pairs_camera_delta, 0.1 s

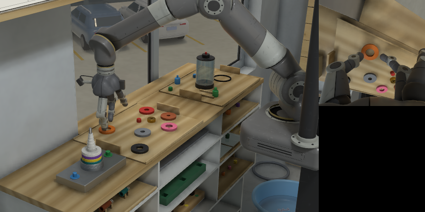R -181 48 1828, -1 92 40, 20 -39 90, 46, tips 0 -36 176, 30 124 157, 0 34 178, -30 125 157. Base. Camera 812, 1 -92 -39

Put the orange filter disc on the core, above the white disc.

position x=+0 y=+2 z=+0 grip=-1 thumb thumb_x=+0 thumb_y=+0 thumb_z=+0 index index_x=+0 index_y=-1 index_z=+0 middle middle_x=+0 middle_y=+0 middle_z=+0 ring ring_x=+0 ring_y=-1 ring_z=+0
